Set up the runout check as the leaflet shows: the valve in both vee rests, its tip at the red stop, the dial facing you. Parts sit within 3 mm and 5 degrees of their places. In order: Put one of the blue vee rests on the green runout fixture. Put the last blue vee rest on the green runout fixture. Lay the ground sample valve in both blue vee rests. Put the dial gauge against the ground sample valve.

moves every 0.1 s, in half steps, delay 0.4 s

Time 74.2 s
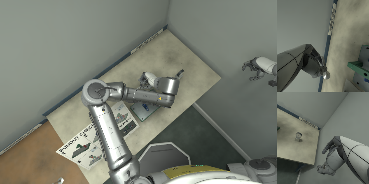C571 R642697342497600499464499593029t513519633i516582635m507547580r489543571e701680259 L504724333441577475533495406000t517458632i518441633m507451568r489454560e458650301

L538506471493486513500t503466482e585478512
L536510471493486511500t503466482e585482508
L534514470493486511500t503466482e585486506
L532518470493486513500t503466482e584492504
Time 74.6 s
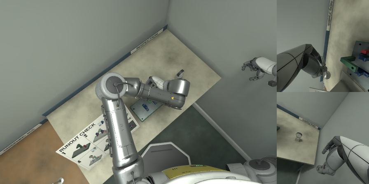C571 R642697342497600499464499593029t513519633i516582635m507547580r489543571e700680259 L511725328437570466542494410000t517458632i518441633m507451568r489454560e475644305

L528522472493486513500t503466482e584498500
L522534474491488513500t503466482e580510498
L518542477491488513500t503466482e578520498
L517546479491490513500t503466482e576526499
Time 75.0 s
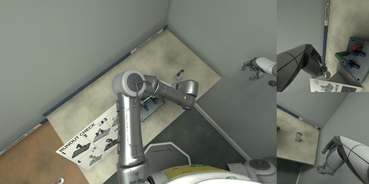C571 R642697342497600499464500593029t513519633i516582635m507547580r489543571e701679259 L519728321436562456552493415000t517458632i518441633m507451568r489454560e492640306

L512548477491490513500t503466482e574530497
L509550479493490511500t503466482e564538495
L505552484495492508500t503466482
L503554488494496506500t503466482
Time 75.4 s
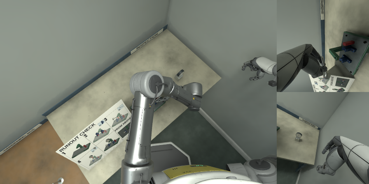C571 R642697342497600499464500593029t513519633i516582635m507547580r489543571e700679259 L524738316434551445561493421000t517458632i518441633m507451568r489454560e509643306

L499556492496498504500t503466482
L496556496498500502500t503466482
L494550498498500502500t503466482
L494538500t503466482
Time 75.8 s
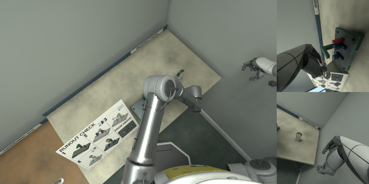C571 R642697342497600499464499593029t513519633i516582635m507547580r489543571e700679259 L525747313434545440565494424000t517458632i518441633m507451568r489454560e518653306

L496526500t503466482
Lt503466482
Lt503466482
Lt503466482i507535478
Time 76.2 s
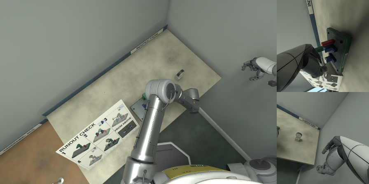C571 R642697342497600499464499593029t513519633i516582635m507547580r489543571e700679259 L525758313434542438566494425000t517458632i518441633m507451568r489454560e520663306

L498498498t503466482
Lt503466482
Lt503466482
L496498498t503466482
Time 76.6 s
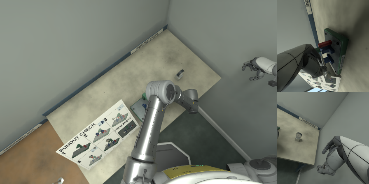C571 R642697342497600499464499593029t513519633i516582635m507547580r489543571e700679259 L524760313434543439566494425000t517458632i518441633m507451568r489454560e520665306

L494498500500502500500t503466482
L492498505498502500500t503466482
L491498509498502502500t503466482
L489498511496504502500t503466482
L487498511496506502500t503466482
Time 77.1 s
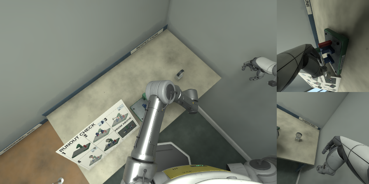C571 R642697342497600499464499593029t513519633i516582635m507547580r489543571e700679259 L524760314433543439565494424000t517458632i518441633m507451568r489454560e520665306

L487498511496504502500t503466482
L487500513498504502500t503466482
L487500513t503466482
L485498511t503466482
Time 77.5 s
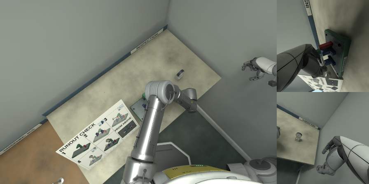C571 R642697342497600499464499593029t513519633i516582635m507547580r489543571e700679259 L522759316431540440563493423000t517458632i518441633m507451568r489454560e519665307

L485498511t503466482
L487498511t503466482e500502500
L489500511500500498500t503466482
L491502509504500496500t503466482
